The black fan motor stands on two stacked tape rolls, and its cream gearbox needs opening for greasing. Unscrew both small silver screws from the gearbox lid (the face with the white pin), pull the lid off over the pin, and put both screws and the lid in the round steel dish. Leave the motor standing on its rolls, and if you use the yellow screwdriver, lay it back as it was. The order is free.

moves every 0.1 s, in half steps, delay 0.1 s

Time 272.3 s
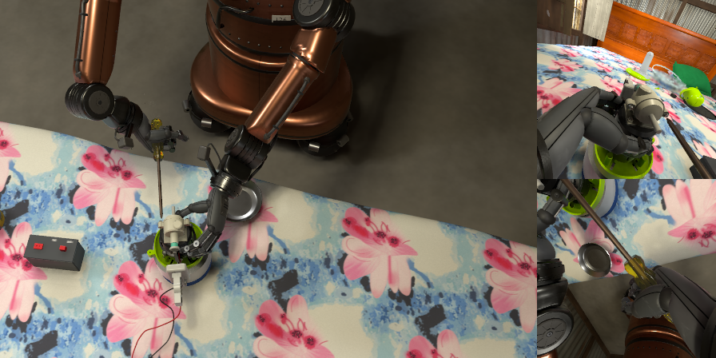C563 R461778413597522509478597496000t506542599i517534555m504533554r492528551e435709479 L461783364413534465463500593056t512496605i517428605m503428606r489423602e530734459

hold
hold
R500500498
R499500494
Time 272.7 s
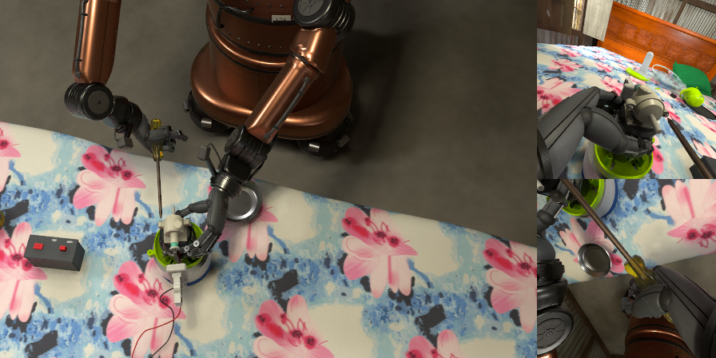C563 R461778413597522509478598496000t506542599i517534555m504533554r492528551e435709479 L461783364413534465463500593056t512496605i517428605m503428606r489423602e530734459

R499500490
R501500490
R501498490
hold
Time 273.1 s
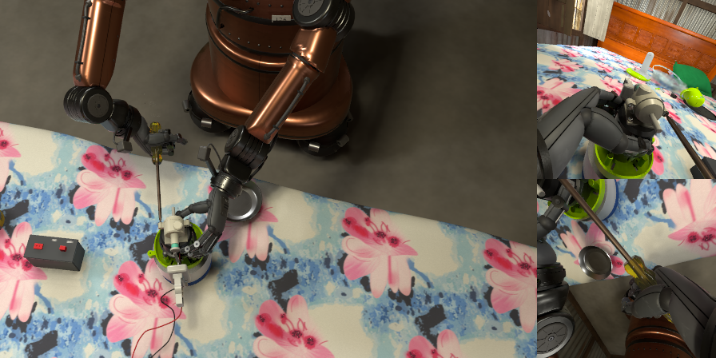C563 R461779411597522509478597496000t506542599i517534555m504533554r492528551e437713479 L461783364413534464462500593056t513496605i517428605m503428606r489423602e530734459

R498500498499498508500
R498506500498498522500
R500506500499500530500
R498506500499500534500
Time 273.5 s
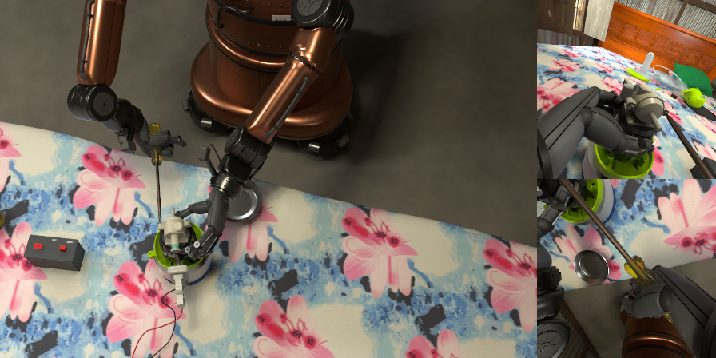C563 R460780411594532509468595494000t506542599i517534555m504533554r492528551e438710478 L461783363413534464462500592056t513496605i517428605m503427606r489423602e530734459

R494508499499498534500
R494508499499498534500 L498500504
R496510496497500536500
R496508496497500536500
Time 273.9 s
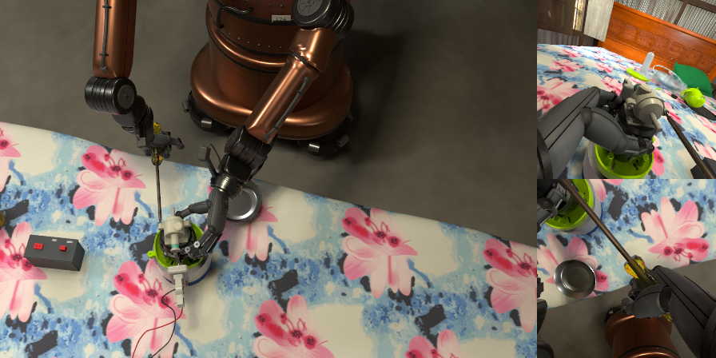C563 R458783411583555508445583492000t506542599i517534555m504533554r492528551e442699477 L461783363413534464462500592056t513496605i517428605m503427606r489423602e529734459

R494506499499500534500
R490506499499498534500
R490506497499498536500
R492504497499500536500
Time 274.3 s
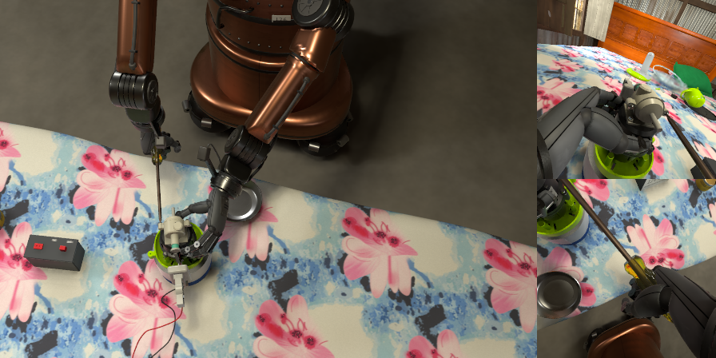C563 R456786411566575506426566490000t506542599i517534555m504533554r492528551e451692476 L461783363413534464462500592056t513496605i517428605m503427606r489423602e529734459

R492504497499500536500
R492504497499500534500
R494502499500500526500
R494498499501498514500
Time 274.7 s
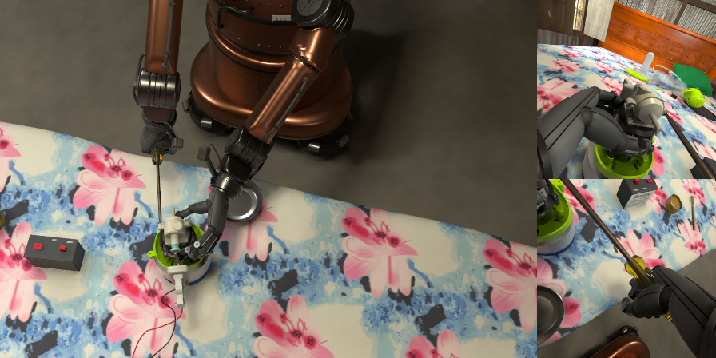C563 R453788410546589504412546489000t506542599i517534555m504533555r492528551e463690475 L461783363413534464462500592056t513496605i517428605m503427606r489423602e529734459

hold
R500500498502500502500
hold
R502498498
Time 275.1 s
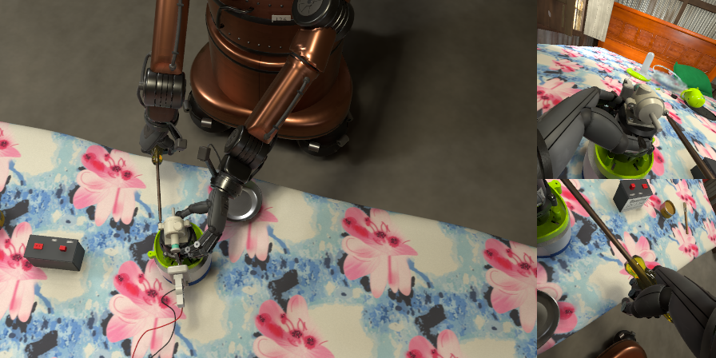C563 R453788410542591503410542489000t506542599i517534555m504533555r492528551e466690475 L461783363413534464462500592056t513496605i517428605m503427606r489423602e529734459

hold
R500500504500500500500
R499498512502500500500 Lt498468495i501521498
R503496514505500488500
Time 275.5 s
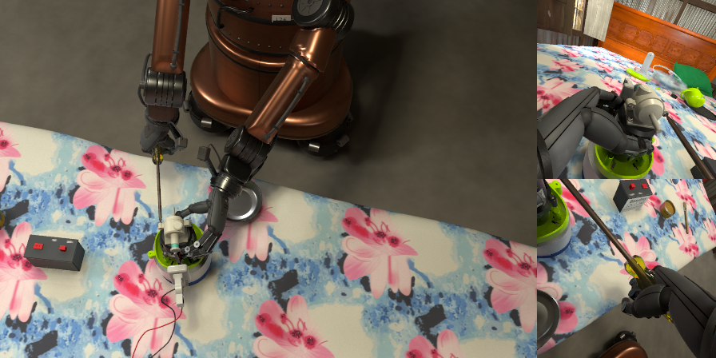C563 R453788411542591503410542488000t506542599i517534555m504533554r492528551e466689475 L461783364413534464462500593056t512496605i517428605m503428606r489423602e529734459

R511494509507498461500
R514488505507498443500
R516482503507500439500
R516478501507500439500
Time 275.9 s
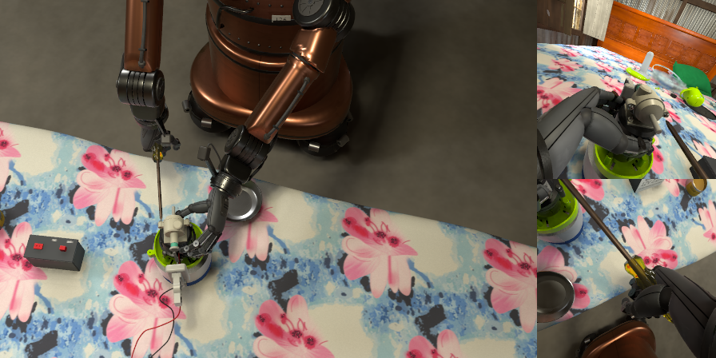C563 R456786413568573507427568491000t506542599i517534555m504533555r492528551e454690476 L461783364413534465463500593056t512497605i518428606m504428606r490423602e530734459

R514478501506500437500
R510476501506500437500 Lt500467495i499519497
R508474501506500437500
R504482502504500451500
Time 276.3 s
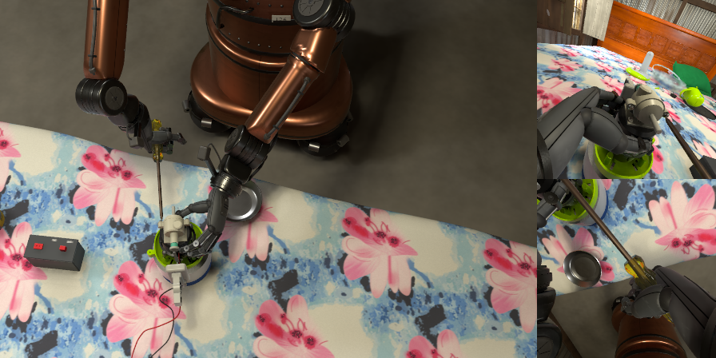C563 R460780413593535510465594496000t506542599i517534555m504533555r492528551e439702478 L461783364413534465463500593056t512497605i518428606m504428606r490423602e530734459

R500490502502500476500
hold
hold
R500500502 Lt501467495
